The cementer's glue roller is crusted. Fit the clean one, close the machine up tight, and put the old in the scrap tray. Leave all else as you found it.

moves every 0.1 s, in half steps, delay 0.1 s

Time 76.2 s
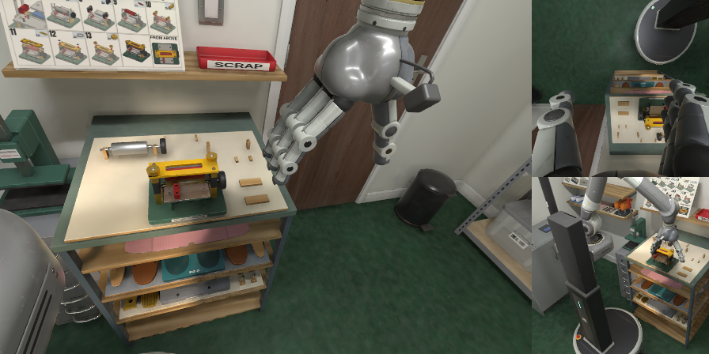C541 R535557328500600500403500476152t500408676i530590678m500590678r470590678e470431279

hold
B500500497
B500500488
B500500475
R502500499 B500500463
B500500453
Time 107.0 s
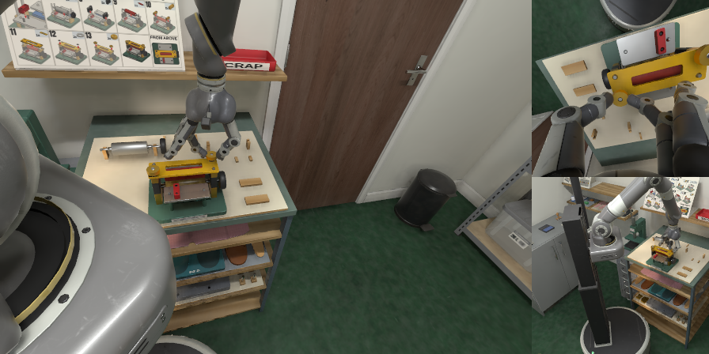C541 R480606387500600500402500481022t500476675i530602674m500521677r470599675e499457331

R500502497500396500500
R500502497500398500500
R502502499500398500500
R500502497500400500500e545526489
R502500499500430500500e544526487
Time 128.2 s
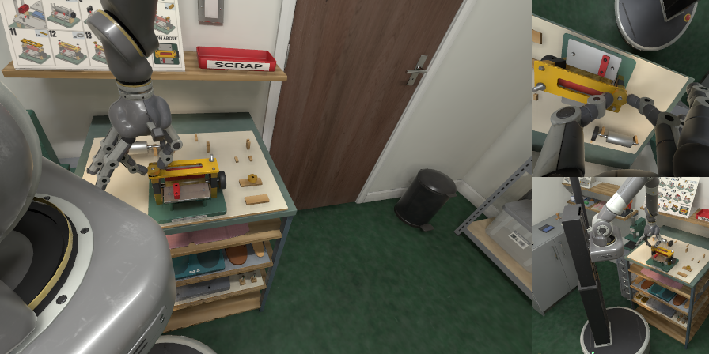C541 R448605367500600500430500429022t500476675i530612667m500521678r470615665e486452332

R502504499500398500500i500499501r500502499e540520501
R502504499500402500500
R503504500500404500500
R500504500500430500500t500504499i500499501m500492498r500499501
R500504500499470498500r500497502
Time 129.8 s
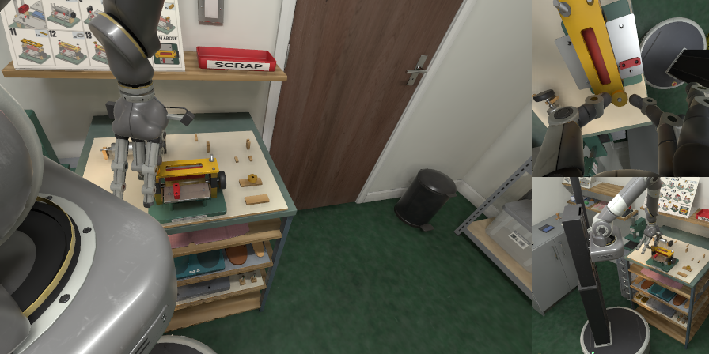C541 R448606367500600500488500401032t500471675i530612667m500526678r470614666e488453333

R502500499500604500500t500499500i500508494r500506495
R500500500500606500500i500504496r500505496
R500500500500606500500r500505496
R500500500500606500500i500505496r500505496
R502500499500608500500r500505495
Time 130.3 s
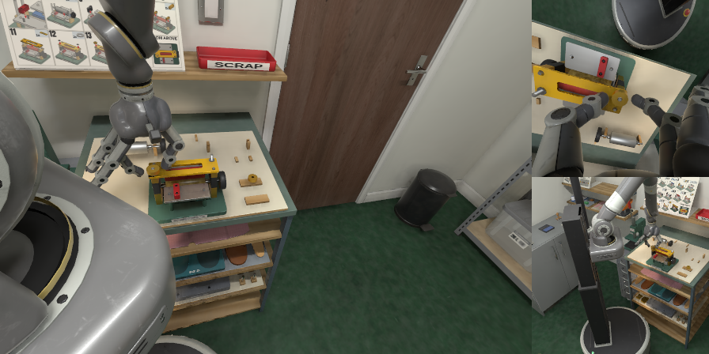C541 R448606367500600500410500457038t500468675i530620661m500529678r470619662e478449332

R502500499500608500500i500505496r500504496
R500498500500606500500i500502498r500504496
R500498500500606500500r500503497
R500500500498606501500i500501499
R500500500500606500500
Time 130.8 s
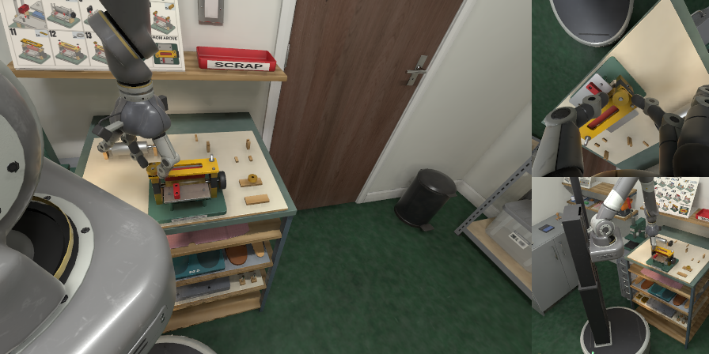C541 R448606367500600500418500557038t500468675i530623659m500529678r470620661e468446331

R500500500500606500500i500503497r500503497
R499500498500606500500r500503497
R500500500500606500500r500503497
R500500500500606500500r500503497
R500500500500606500500
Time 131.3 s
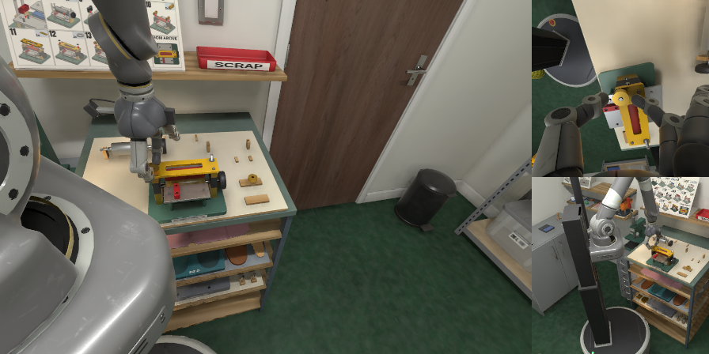C541 R448606367500600500517500598038t500468675i530623659m500529678r470617664e456445331

R502500499500606500500
R502500499500606500500
R499500498500606500500r500506495
R499500498500606500500
R500500500500606500500
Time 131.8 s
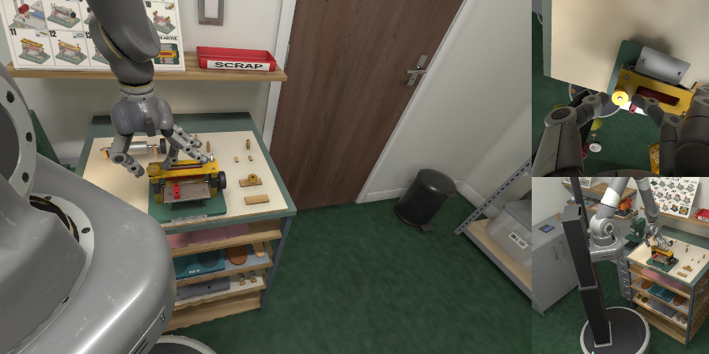C541 R448606367500600500594501535038t500468675i530622659m500529678r470617664e446445330

R500500500502606499500r500505496
R500500500500606497500r500505496
R500500500500606500500r500505496
R500500500500606500500r500504496
R502500499500604500500
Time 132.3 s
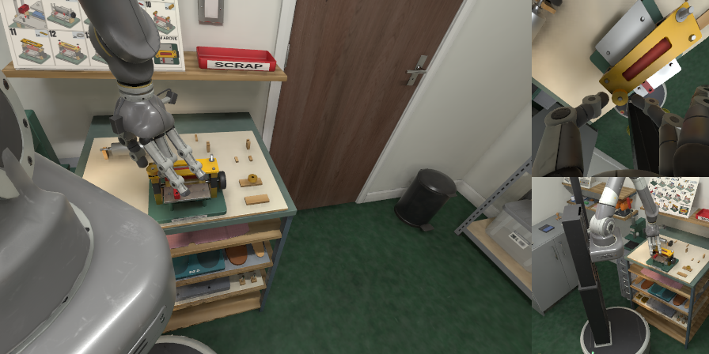C541 R448606367500600500577500436038t500468675i530622659m500529678r470623659e434447328

R500500500500604500500r500503497
R500500500499606498500
R500500500500606497500r500505496
R500500500502586499500
R500500500500542500500r500502498
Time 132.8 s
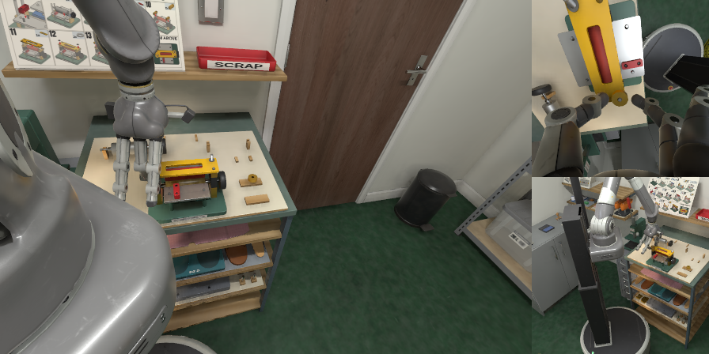C541 R448606367500600500487500401038t500468675i530622659m500529678r470624658e421451326

R500500500500510500500
hold
hold
Rt500504500i500502498m500496500
hold
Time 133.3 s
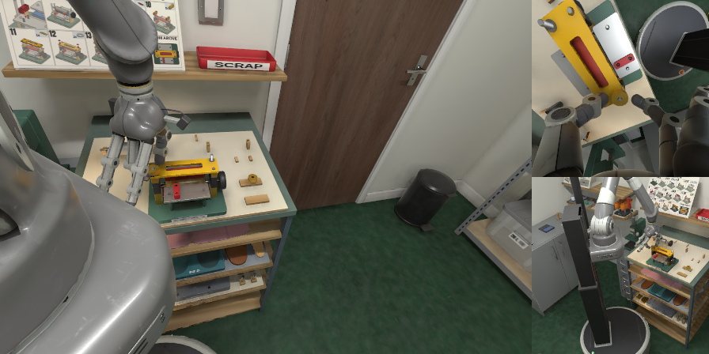C541 R448606367500600500476500403038t500468675i530622659m500529678r470625657e420451326

Rm500496500
Rt500504500m500496500
Rm500496500
R502500499500492500500t500503500m500496500
R502500499500454500500t500501500m500497499
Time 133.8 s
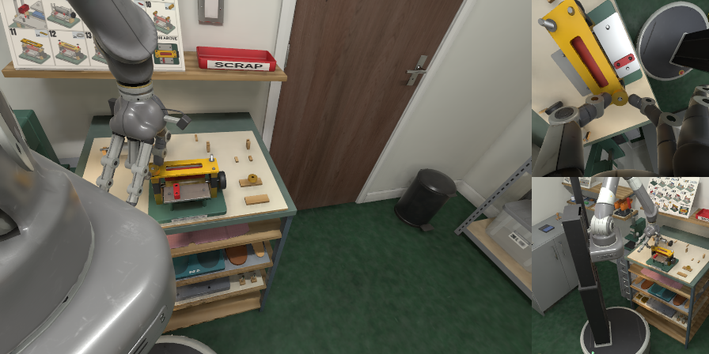C541 R448606367500600500477500403028t500473675i530621660m500524678r470625657e420451326

R500500500500412500500t500506498i500500499m500489496r500495504
R500500500500394500500t500511496i500497503m500482493r500493506
R500500500500392500500t500513496i500494505m500481493r500493506
R501500502500394500500t500513496i500493505m500481493r500492506
R500500500498394501500i500493505r500492506
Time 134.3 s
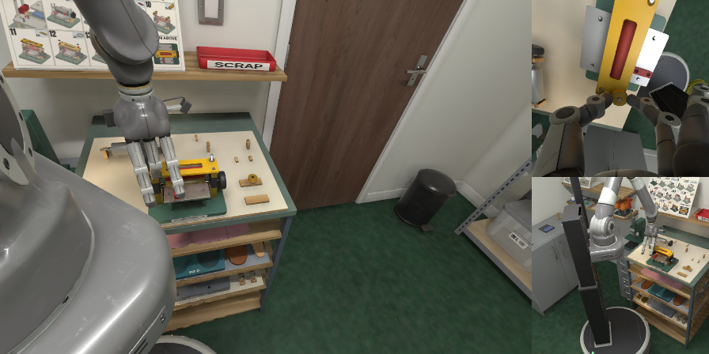C541 R448606367500600500567500426022t500475675i530615665m500520677r470617664e433447328

R500500500498392501500i500494504r500492506
R500500500500394500500i500493504r500492505
R500500500500394500500i500493504r500492505
R499500498500394500500i500493504r500492505
R499500498500394500500i500493504r500492504
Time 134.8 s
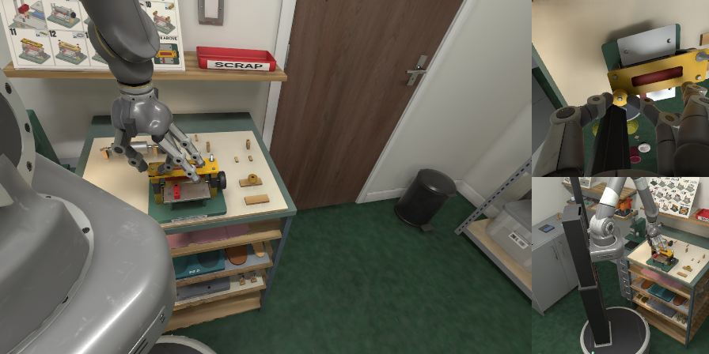C541 R448606367500600500598500521022t500476675i530604672m500521677r470605672e444446329

R499500498498394501500
R499500498498392501500
R500500497500394500500i500497501m500480492r500495502
R500502497500394500500
R500502497500394500500
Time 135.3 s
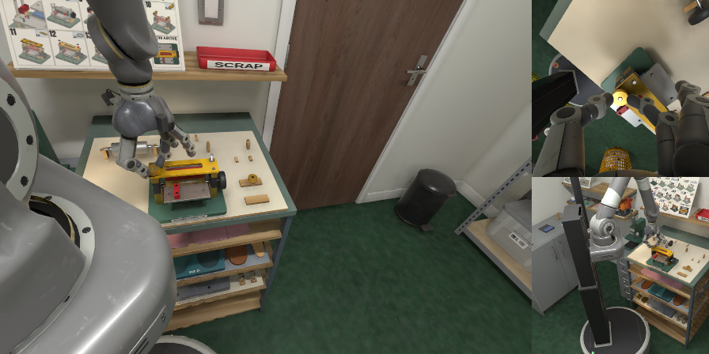C541 R448606367500600501531499595021t500476675i530597675m500521677r470596676e454445330

R500500497498394501500i500497501
R500502497497394500500
R500502497499394498500
R500502497500394500500e544506503
R500502497498394501500
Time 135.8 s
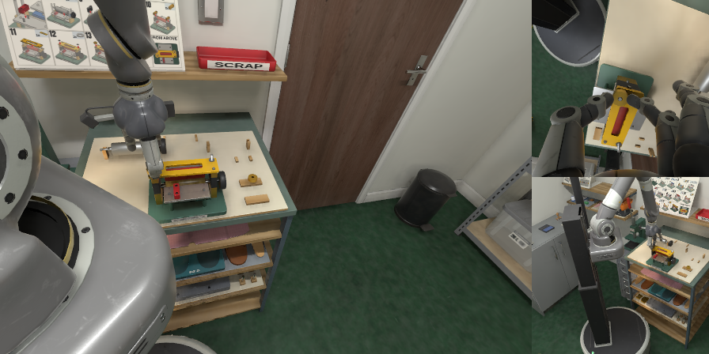C541 R448606368500600500442500582021t500476675i530595676m500521677r470595676e461446331

R503502497498394501500
R502502499500394500500
R500502497500394500500
R502502499500394500500
R503502497500394500500
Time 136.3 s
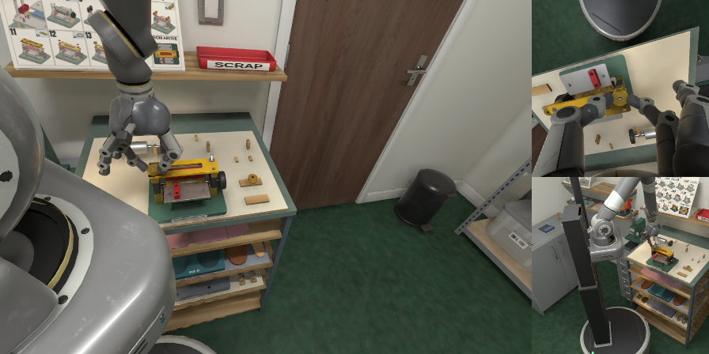C541 R448606367500600500402500482021t500476675i530595676m500521677r470595676e475448332

R502502499500394500500
R502502499499394498500
R502502499499396498500
R502504499498398501500
R502502499498398501500
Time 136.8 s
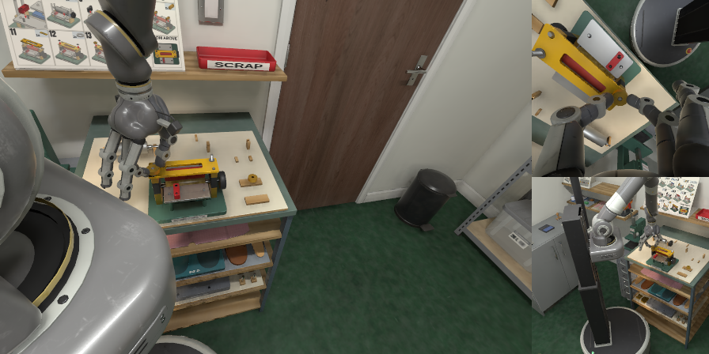C541 R448606367500600500465500406021t500476675i530595676m500521677r470595676e485452332

R502502499500402500500
R502504499500434500500
R502502499500476500500
hold
hold
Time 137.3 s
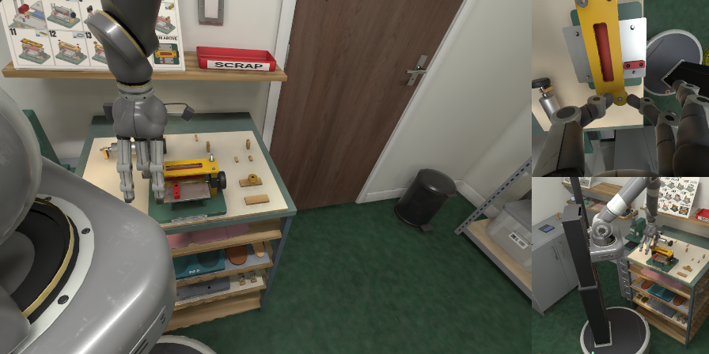C541 R448606367500600501514501401021t500476675i530595676m500521677r470595676e489454332

Rt500507498m500488496
Rt500501500m500498500
Rt500499500m500501500
R500504500499508498500t500498500m500502500
R502504499499546498500t500497500m500503500
R502502499500586500500t500495500i500505497m500505500r500506497
R500500500500600500500t500494500i500516491m500505500r500516491
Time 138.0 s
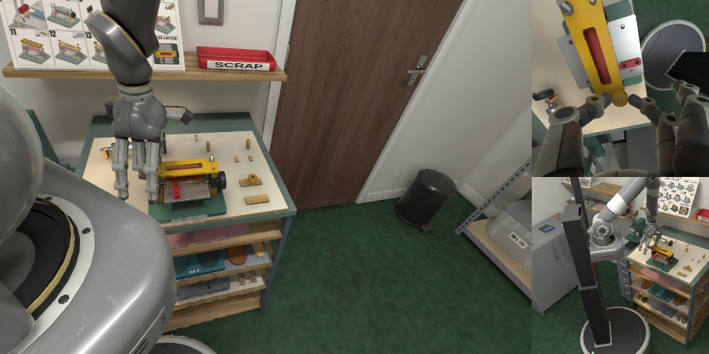C541 R448606367501600500490500400028t500473675i530595676m500524678r470595676e488453333

R500498500500602500500i500517491m500504500r500517491
R500500500500604500500t500498500i500520487r500516490
R500500500500606500500i500515489r500513490
R502500499500608500500i500511492m500501500r500512491
R502498499500608500500t500500501
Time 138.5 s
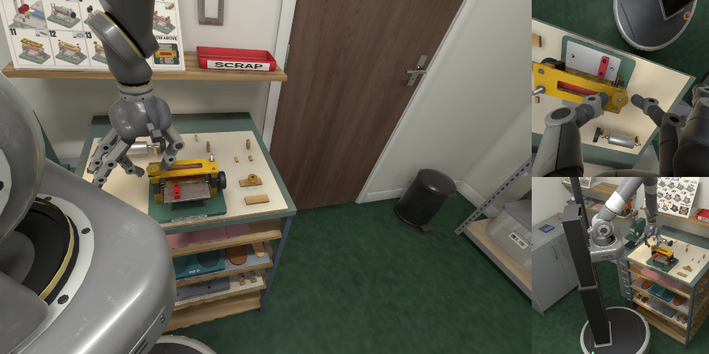C541 R448606367500600500406500465038t500468675i530622659m500529678r470620660e477449332

R500500500500606500500r500504497
R500500500500606500500i500501499
R500500500500608500500
R500500500500606500500
R500500500500606500500
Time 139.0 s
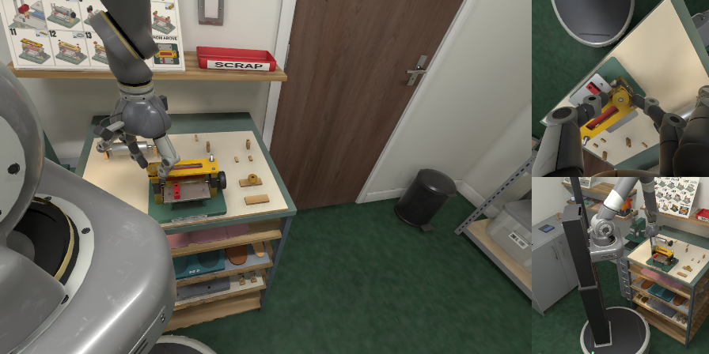C541 R448606367500600500417500555038t500468676i530624657m500529678r470624657e469447332

R500500500500606500500
R499498498500606500500
R499498498500606500500
R502500499502606499500
R502502499502606499500
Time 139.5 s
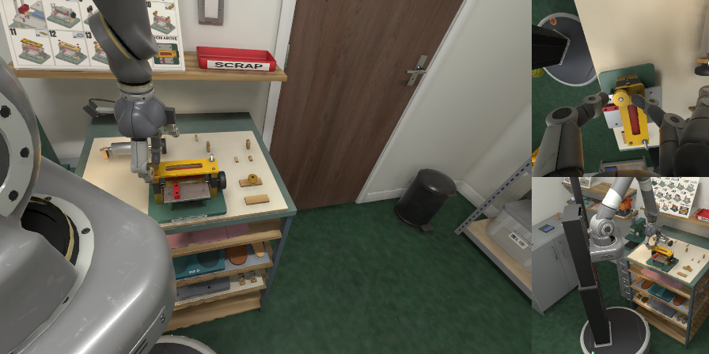C541 R448606367500600500515500599038t500468676i530625657m500529678r470624657e457445331

R500500500500606500500
R500500500500606500500
R500500500500606500500
R499500498500606500500
R500500500500606500500
